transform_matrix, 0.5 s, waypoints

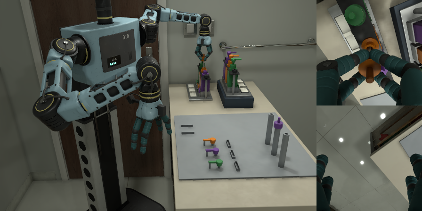R 470 -231 247, 0 0 -100, 0 100 0, 112, tips 19 -66 131, 19 66 131, -19 66 131, -19 -66 131. L 125 681 228, 0 0 -100, 97 24 0, 0, tips 19 7 128, 19 -7 129, -19 -12 130, -19 13 130. Base. Camera 979 -811 720, -58 70 -43, 78 62 -4
right matrix: -1.000 0.000 -0.002 0.470 0.000 1.000 -0.001 -0.231 0.002 -0.001 -1.000 0.247; gripper: 0.112; thumb: 0.019 -0.066 0.131; index: 0.019 0.066 0.131; middle: -0.019 0.066 0.131; ring: -0.019 -0.066 0.131
left matrix: -0.243 0.970 -0.004 0.125 0.970 0.243 0.003 0.681 0.004 -0.003 -1.000 0.228; gripper: 0.000; thumb: 0.019 0.007 0.128; index: 0.019 -0.007 0.129; middle: -0.019 -0.012 0.130; ring: -0.019 0.013 0.130
base: 0.000 0.000 0.000

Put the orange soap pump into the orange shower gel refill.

right matrix: -1.000 0.000 -0.002 0.470 0.000 1.000 0.000 -0.231 0.002 0.000 -1.000 0.247
left matrix: -0.340 0.940 -0.003 0.124 0.940 0.340 0.005 0.682 0.006 -0.001 -1.000 0.193; thumb: 0.019 0.003 0.126; index: 0.019 0.003 0.124; middle: -0.019 0.001 0.124; ring: -0.019 -0.001 0.124
